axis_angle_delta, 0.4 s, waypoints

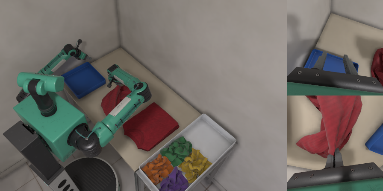R 627 90 163, 20 8 -98, -37 93 0, 3. L 665 452 221, 64 -3 -77, -4 -100 0, 49. Base. Camera -180 -787 1543, 48 38 -79, 62 -79 0

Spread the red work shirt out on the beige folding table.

right position: 2.8 -7.3 1.6; rotation: -0.01 -0.09 -1.00 15.5; gripper: 0.0
left position: 0.0 0.0 0.0
base: 0.0 0.0 0.0
